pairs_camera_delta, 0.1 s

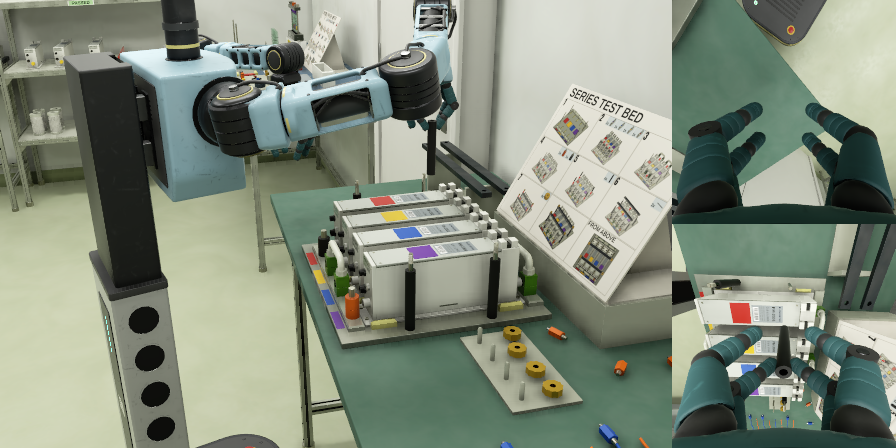R 189 -207 1414, 2 93 37, 97 -11 22, 42, tips 19 -29 131, 19 29 131, -19 13 128, -19 -14 128. L -109 -175 1666, 3 92 39, -86 -17 48, 43, tips 19 29 131, 19 -30 131, -19 -29 131, -19 29 131. Base. Camera 645, -3 -92 -39

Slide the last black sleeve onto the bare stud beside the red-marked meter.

R: position x=-6 y=-31 z=+56 rotation rx=+0.7 ry=+1.9 rz=-0.1 grip=-1 thumb thumb_x=+0 thumb_y=+0 thumb_z=+0 middle middle_x=+0 middle_y=-15 middle_z=-8 ring ring_x=+0 ring_y=+16 ring_z=-8 | L: position x=+0 y=+0 z=+0
